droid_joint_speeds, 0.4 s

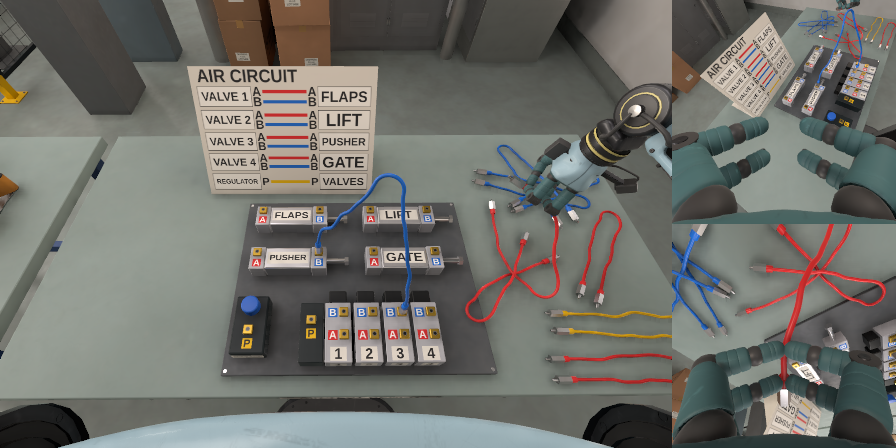R joints 38 64 -34 90 -100 87 44, 497 -377 996, 11 21 -97, -87 49 1, 0, tips 19 -6 109, 19 8 109, -19 9 107, -19 -9 107. L joints 59 120 -51 114 149 -67 19, 382 381 1241, 45 -60 -66, -86 -50 -13, 26, tips 19 21 109, 19 -21 109, -19 -21 109, -19 21 109. Torso joints 792. Base. Head 0 57. Camera 122 0 1479, 54 0 -84, 0 -100 0

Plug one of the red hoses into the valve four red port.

[-0.70, 0.71, 0.65, 0.25, 1.31, -0.54, -1.41, 1.00, 0.000, 0.000, 0.000, 0.000, 0.000, 0.000, 0.000, -0.003, -0.001, 0.000, 0.000, 0.000, 0.00, 0.00, 0.00, 0.00, 0.00, 0.00, 0.00, 0.77, 0.000, 0.000, 0.000, 0.000, 0.000, 0.000, 0.000, 0.000, 0.000, 0.000, 0.000, 0.000, 0.000, 0.000, 0.000, 0.000, 0.00, 0.00]
